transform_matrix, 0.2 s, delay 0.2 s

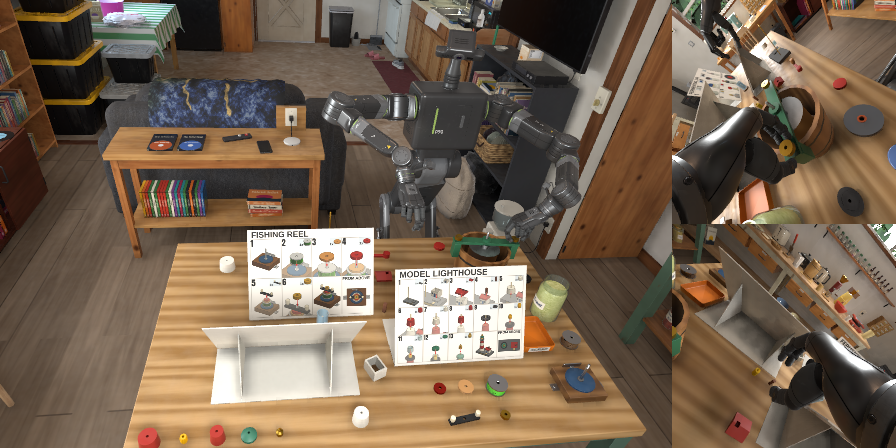R 521 -254 283, 14 1 -99, 98 10 14, 41, tips 15 19 124, 24 75 125, 6 75 125, -10 40 66, -21 40 59. L 532 143 208, 1 0 -100, 12 99 0, 29, tips 15 -25 124, 24 -69 125, 6 -70 125, -10 -41 57, -22 -41 51. Base. Camera 1709 -743 1161, -80 15 -58, 14 99 6
right matrix: -0.105 0.984 0.143 0.521 0.995 0.104 0.012 -0.254 -0.003 0.144 -0.990 0.283; gripper: 0.041; thumb: 0.015 0.019 0.124; index: 0.024 0.075 0.125; middle: 0.006 0.075 0.125; ring: -0.010 0.040 0.066; little: -0.021 0.040 0.059
left matrix: -0.992 0.123 0.005 0.532 0.123 0.992 0.000 0.143 -0.005 0.000 -1.000 0.208; gripper: 0.029; thumb: 0.015 -0.025 0.124; index: 0.024 -0.069 0.125; middle: 0.006 -0.070 0.125; ring: -0.010 -0.041 0.057; little: -0.022 -0.041 0.051
base: 0.000 0.000 0.000

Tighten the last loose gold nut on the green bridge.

right matrix: -0.104 0.984 0.143 0.521 0.995 0.104 0.012 -0.255 -0.003 0.144 -0.990 0.283; middle: 0.006 0.075 0.126
left matrix: -0.823 -0.568 0.012 0.531 -0.568 0.823 -0.007 0.141 -0.006 -0.012 -1.000 0.209; gripper: 0.033; thumb: 0.015 -0.023 0.124; index: 0.024 -0.071 0.125; middle: 0.006 -0.071 0.125; ring: -0.010 -0.040 0.063; little: -0.022 -0.040 0.057
